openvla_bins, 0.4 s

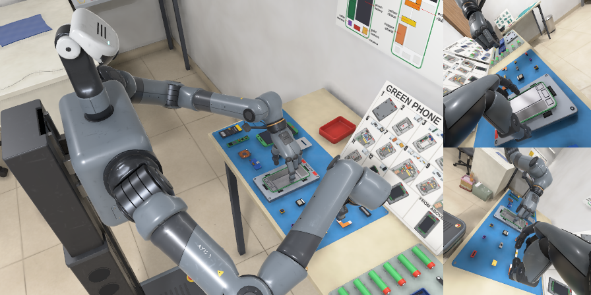R 296 165 1051, 11 71 69, -26 -65 71, 9, tips 17 28 107, 25 64 109, 6 44 75, -13 40 67. L 205 71 1266, 11 73 68, -54 -53 65, 48, tips 17 -2 123, 28 -91 125, 6 -43 74, -13 -40 66. Base. Camera 981, -11 -72 -69

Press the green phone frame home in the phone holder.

128 128 128 128 128 128 24 128 128 128 128 128 128 128 128 128 128 128 128 119 117 147 128 128 128 129 128 128 128 128 128 128 128 128 128 128 128 128 128 128 128
